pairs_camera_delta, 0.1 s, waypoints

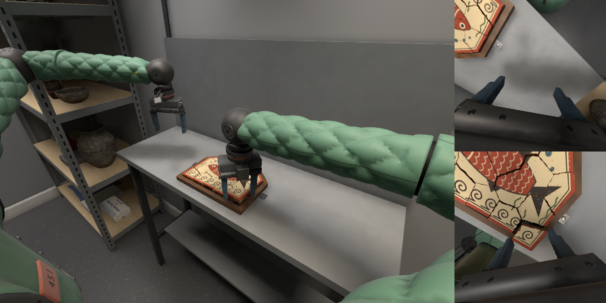R 34 118 625, 2 86 51, 98 -11 14, 70. L -219 -88 834, 2 86 51, -98 -9 20, 100. Base. Camera 1286, -2 -86 -51

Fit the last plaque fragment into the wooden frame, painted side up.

R: position x=+0 y=+3 z=+2 rotation rx=+0.0 ry=+0.4 rz=-0.1 grip=-10 | L: position x=+0 y=+0 z=+0 rotation rx=+0.0 ry=-0.2 rz=+0.1 | base forward=+0 left=+0 turn_left=+0.0
